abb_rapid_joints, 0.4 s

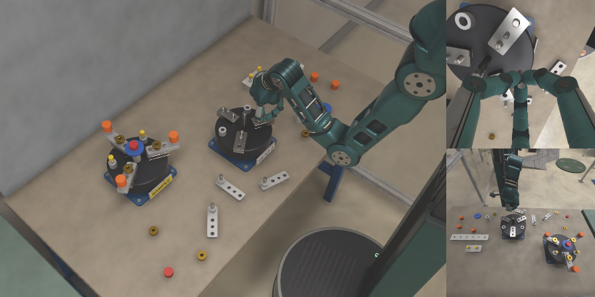R joints 1 10 128 -20 -101 -160, 436 -44 176, 0 -1 -100, -85 52 0, 4, tips 0 -9 151, 9 5 152, -10 5 152. Torso joints 751. Camera 120 824 1221, 28 -53 -80, -88 -48 1
MoveAbsJ [0.9,10.3,127.7,-19.8,-101.4,-160.3], vmax, fine, tool0;
g_MoveTo 4.0;
Set_thumb [0.0,-9.3,151.4];
Set_index [9.2,5.3,151.8];
Set_middle [-9.5,5.5,151.7];
Set_torso [751.3];

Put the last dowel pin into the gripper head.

MoveAbsJ [-7.5,11.8,123.1,-18.3,-98.4,-159.6], vmax, fine, tool0;
g_MoveTo 0.0;
Set_thumb [0.0,4.3,143.7];
Set_index [-9.0,-5.2,139.7];
Set_middle [8.7,-5.1,139.6];
